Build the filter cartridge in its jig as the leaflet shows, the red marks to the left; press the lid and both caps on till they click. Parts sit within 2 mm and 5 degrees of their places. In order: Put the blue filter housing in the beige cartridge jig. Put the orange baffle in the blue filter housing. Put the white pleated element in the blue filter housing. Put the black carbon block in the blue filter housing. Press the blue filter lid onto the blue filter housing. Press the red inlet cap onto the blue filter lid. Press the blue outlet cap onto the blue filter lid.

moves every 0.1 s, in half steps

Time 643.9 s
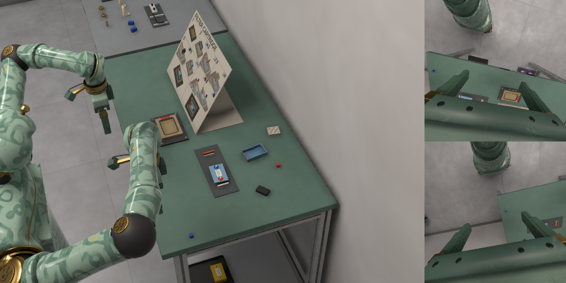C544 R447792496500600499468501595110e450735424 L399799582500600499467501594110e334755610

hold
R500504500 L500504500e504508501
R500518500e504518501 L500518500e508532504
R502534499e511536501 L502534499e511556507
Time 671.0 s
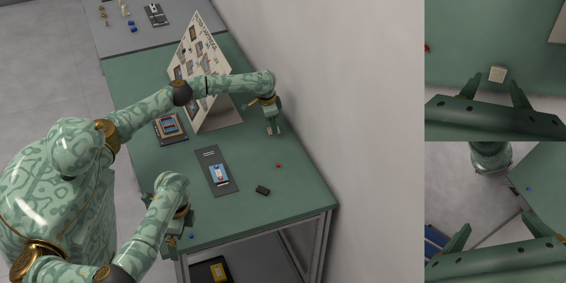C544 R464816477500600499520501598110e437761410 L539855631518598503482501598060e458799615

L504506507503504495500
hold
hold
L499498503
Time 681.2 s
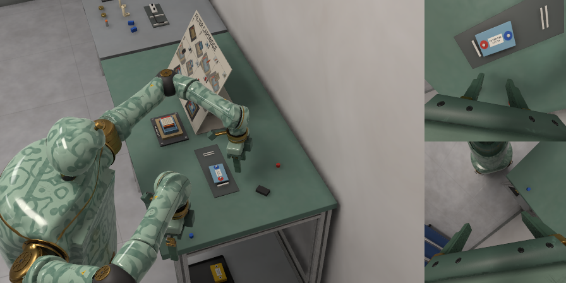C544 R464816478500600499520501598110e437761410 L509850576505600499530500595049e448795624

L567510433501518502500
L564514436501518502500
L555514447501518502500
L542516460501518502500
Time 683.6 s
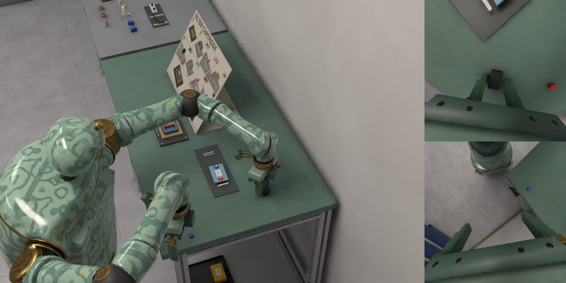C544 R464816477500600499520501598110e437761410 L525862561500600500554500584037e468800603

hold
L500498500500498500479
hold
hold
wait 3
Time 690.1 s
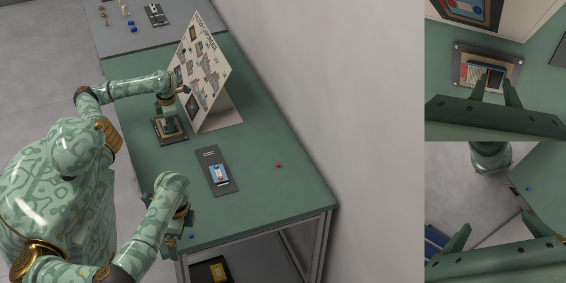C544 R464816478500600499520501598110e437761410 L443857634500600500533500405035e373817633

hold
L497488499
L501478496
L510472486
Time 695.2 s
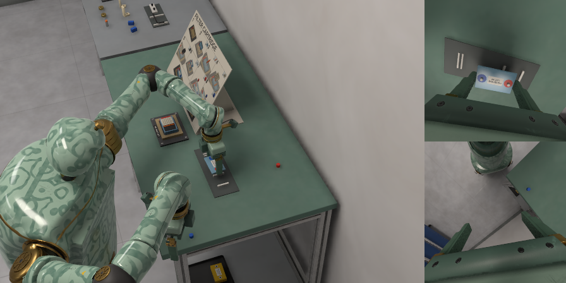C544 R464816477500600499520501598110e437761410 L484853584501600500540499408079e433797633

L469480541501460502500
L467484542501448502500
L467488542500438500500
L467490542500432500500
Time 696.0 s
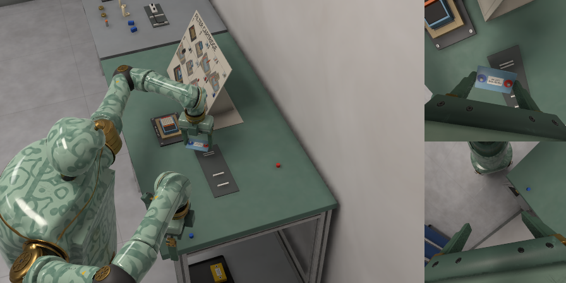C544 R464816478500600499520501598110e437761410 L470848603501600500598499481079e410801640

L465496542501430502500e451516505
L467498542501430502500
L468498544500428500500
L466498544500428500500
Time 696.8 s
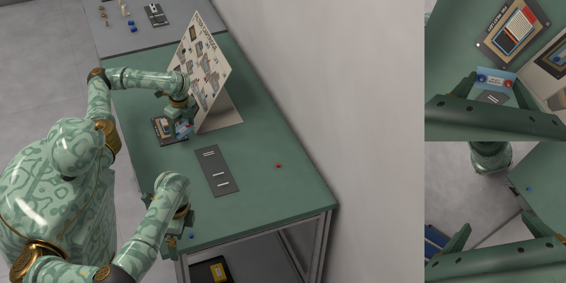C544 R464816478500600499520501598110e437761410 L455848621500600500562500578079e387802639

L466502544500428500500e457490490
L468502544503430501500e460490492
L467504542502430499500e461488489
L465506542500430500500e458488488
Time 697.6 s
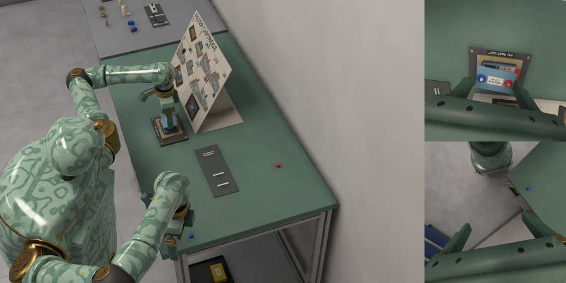C544 R464816478500600499520501598110e437761410 L442851638500600500475500597079e371799634

L491506511500482500500
L495506504500488500500
hold
L498500501
hold
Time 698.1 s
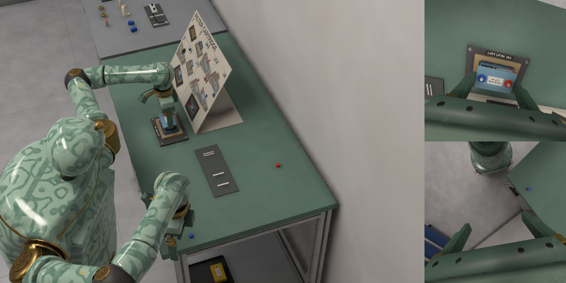C544 R464816478500600499520501598110e437761410 L441852640500600500468500595079e370798634

hold
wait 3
L500506500
L500512500
L500514500500498500500
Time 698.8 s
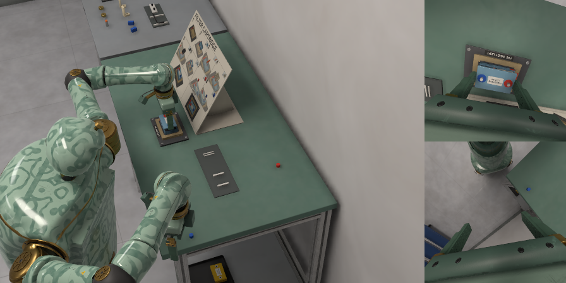C544 R464816478500600499520501598110e437761410 L441854640500600500468500595079e370799634

L498514501
L498512501
L500508500
L500506500
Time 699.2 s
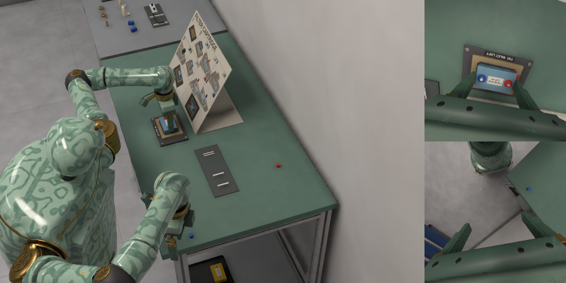C544 R464816478500600499520501598110e437761410 L441856640500600500467500595079e370800634

L498506501
L498506501e502510499
L498510501
L498512501500500500500
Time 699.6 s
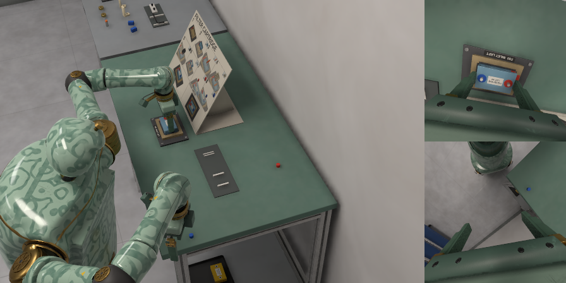C544 R464816477500600499520501598110e437761410 L441857640500600500468500595079e370801634

L498514501
hold
L498512501
L498508501
L498502501
L498498501
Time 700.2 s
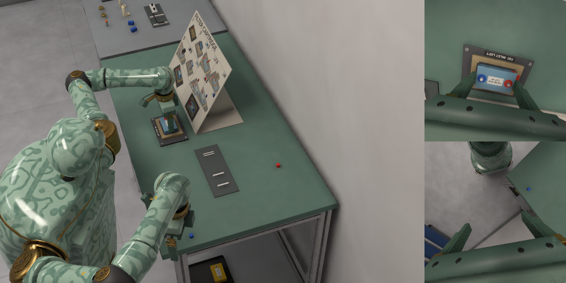C544 R464816477500600499520501598110e437761410 L441857640500600500468500595079e370800634

L498494501
L498492501
L498494501
hold
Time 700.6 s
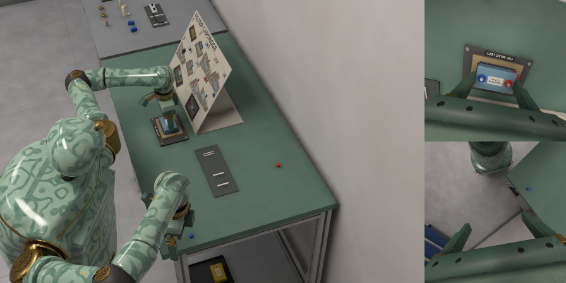C544 R464816478500600499520501598110e437761410 L441856640500600500468500595079e369800633

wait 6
L498502501
L498504501
hold
L498502501500500500511
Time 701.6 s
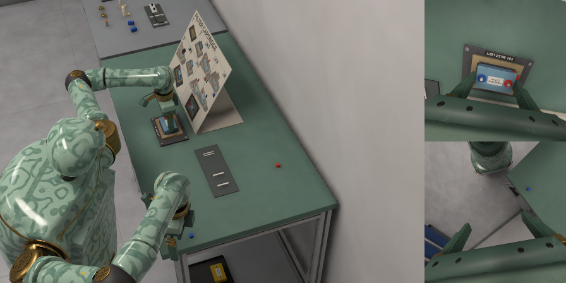C544 R464816477500600499520501598110e437761410 L441856640500600500468500595079e370800633

hold
hold
hold
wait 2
L500490500
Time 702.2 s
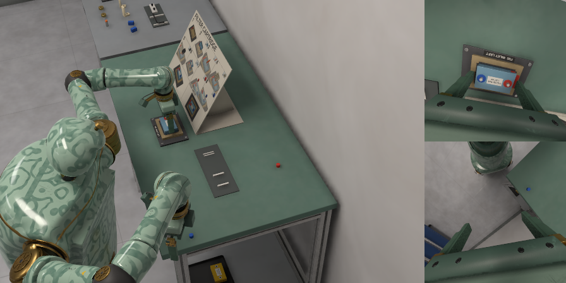C544 R464816478500600499520501598110e437761410 L441856640500600500468500595090e369800633

L501480497
L510474484e512490505
L522474470e524490509
L540480454e538486515
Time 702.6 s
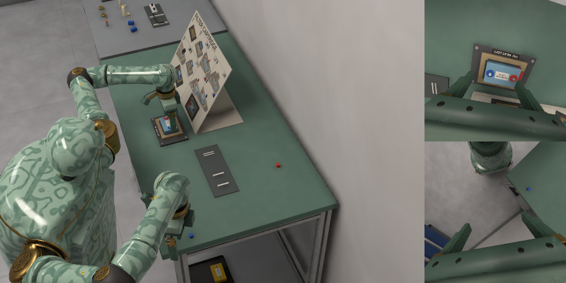C544 R464816478500600499520501598110e437761410 L444851635500600500467500595090e372798634

L555486441500500500460e558484519
L567488433500500500460e580488521
L574490429498500501465e592492519
L579494431e601500515
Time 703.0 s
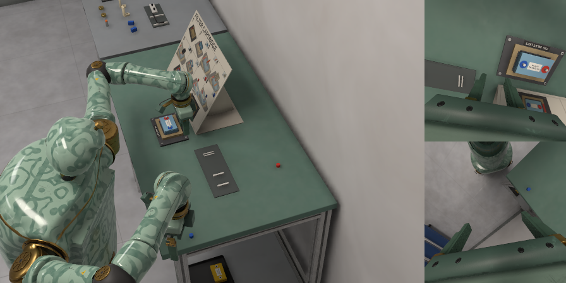C544 R464816478500600499520501598110e437761410 L460849621499600500467500594038e388795639

L583496436
L586496440
L587498442
L588498445
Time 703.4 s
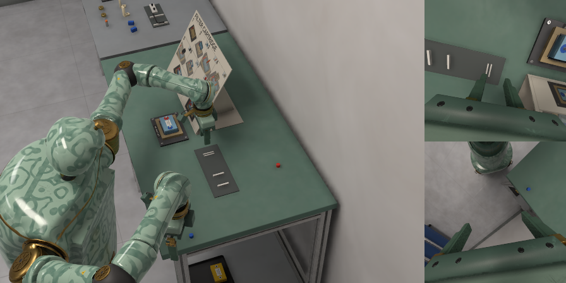C544 R464816478500600499520501598110e437761410 L479848608499600500467500595038e412796639

L591498449
L594500452
L593502456
L595502462
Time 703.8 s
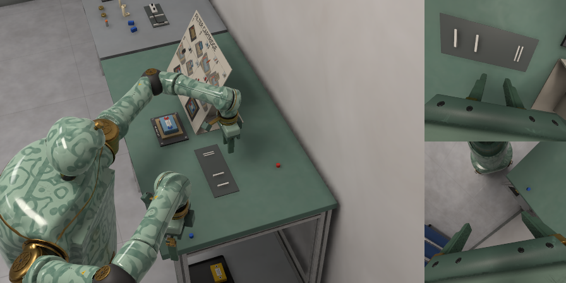C544 R464816478500600499520501598110e437761410 L500849598499600500467500594038e435800632

L598504465
L599506469e583506443
L599508475
L597508480
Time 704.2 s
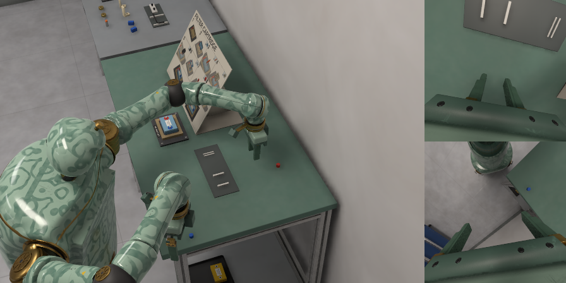C544 R464816477500600499520501598110e437761410 L522851591499600499467500595038e454802619

L589512485
L575514491
L560516496
L540514502
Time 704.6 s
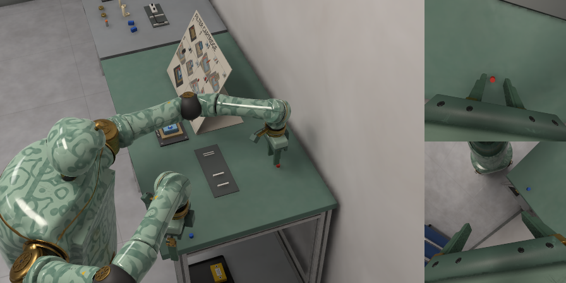C544 R464816477500600499520501598110e437761410 L537854589499600499467500595038e467804604

L525512505
L514508504
L505506503
L501502502502502499500
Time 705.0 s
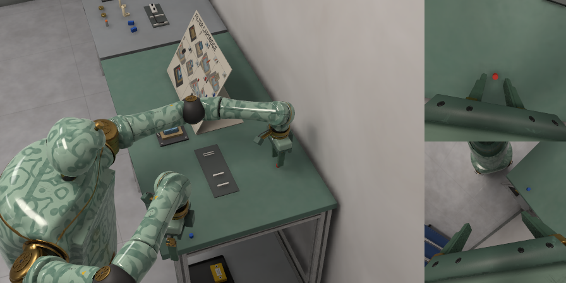C544 R464816477500600499520501598110e437761410 L540856589500600500468500595038e469805600

L499500503
hold
hold
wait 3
L501506502500500500488
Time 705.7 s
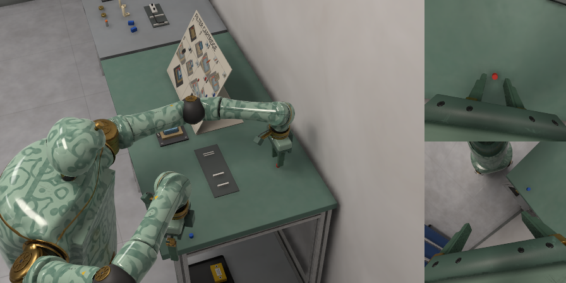C544 R464816477500600499520501598110e437761410 L540857589500600500468500595038e469805600

L503512501
L503518501
L503522501499500498500
L502522499
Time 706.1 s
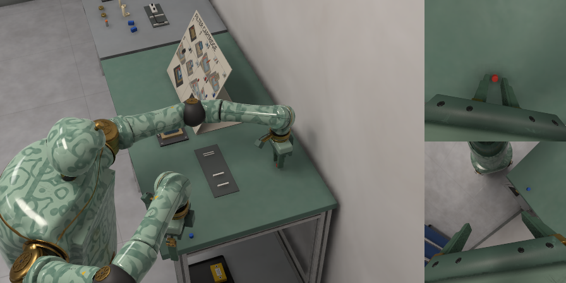C544 R464816477500600499520501598110e437761410 L541861590500600500468500595026e469807599

L500518500
L500510500
L498504501
L498500501
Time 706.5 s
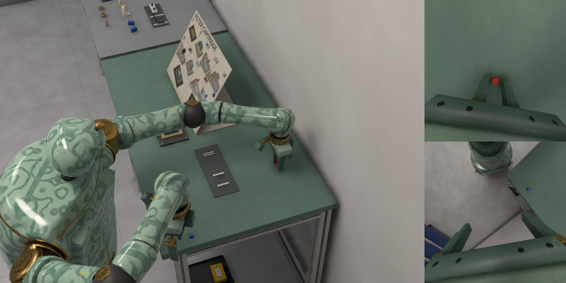C544 R464816477500600499520501598110e437761410 L541863590500600500468500595026e469808599

hold
L500498500500500500482
hold
hold
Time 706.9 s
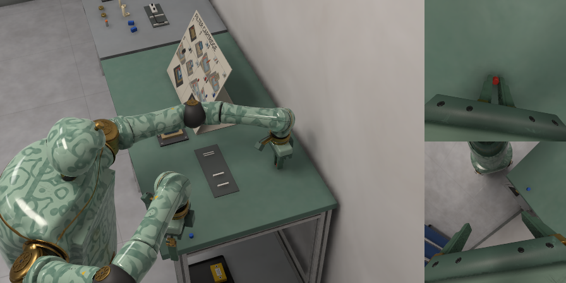C544 R464816477500600499520501598110e437761410 L541863590500600500468500595013e469808599

hold
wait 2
L498488501
L496478501
L488466502
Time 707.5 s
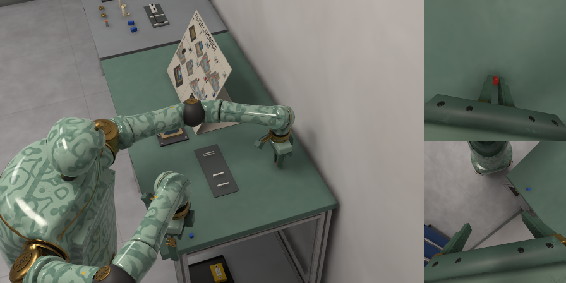C544 R464816477500600499520501598110e437761410 L540860590500600500468500595013e469807599

L473458502
L450458509
L427462514
L414470519
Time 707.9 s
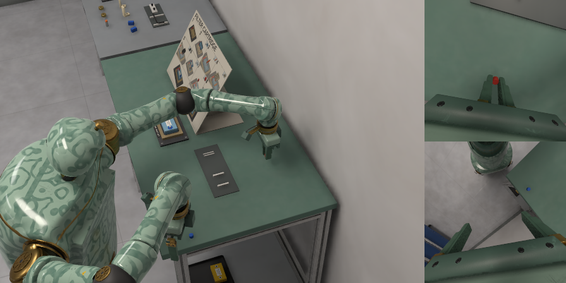C544 R464816478500600499520501598110e437761410 L528852592501600501468500595013e461804611

L408476522
L406480529
L406484534
L408488535
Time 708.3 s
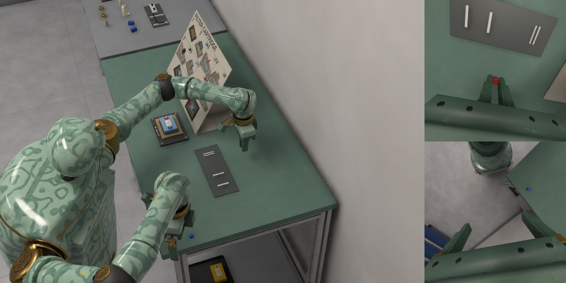C544 R464816478500600499520501598110e437761410 L508848598501600501468500595013e445802626

L409488537
L410490541
L412492546
L412494548
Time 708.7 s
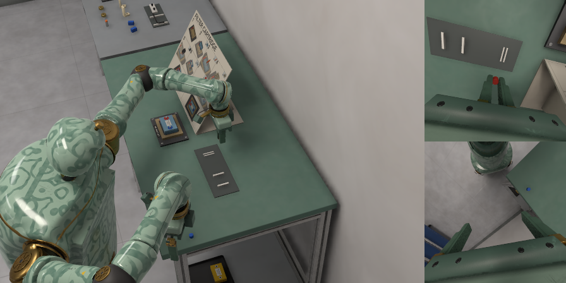C544 R464816478500600499520501598110e437761410 L489846607501600500468500595013e426799636

L415496550
L416496553
L417498557e403490511
L420500560e405496505
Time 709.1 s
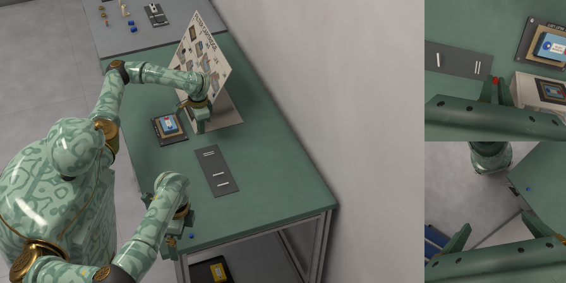C544 R464816477500600499520501598110e437761410 L471846619501600500468500595013e405795640

L423500562e405494498
L424500564e410498493
L428500564e421504489
L431504568e426506485
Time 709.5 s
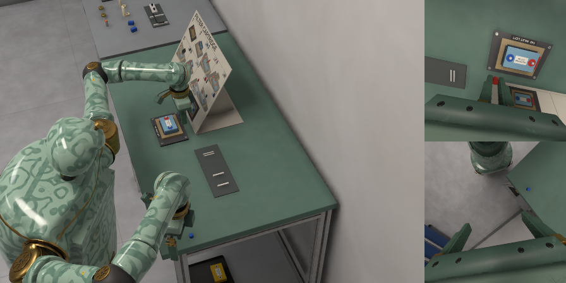C544 R464816478500600499520501598110e437761410 L454846633500600500468500595013e385795638

L435506568e434508483
L448506560e452510486
L459506549e467510489
L471506534
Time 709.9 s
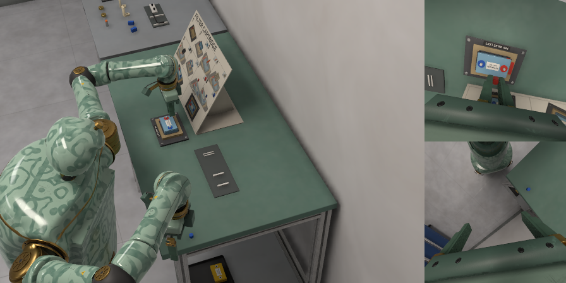C544 R464816478500600499520501598110e437761410 L444848645500600500468501595013e373797635

L482506522
L492506513
L496504508
hold
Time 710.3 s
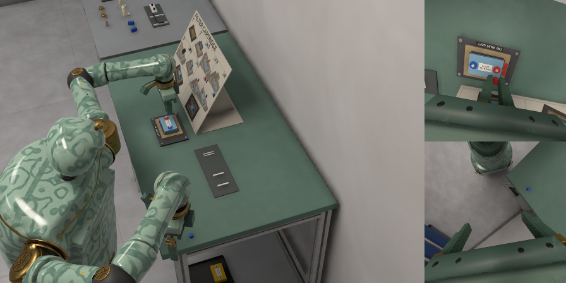C544 R464816478500600499520501598110e437761410 L442849647500600500468500595013e372798634

hold
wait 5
L493502498
L486506496
L484508497
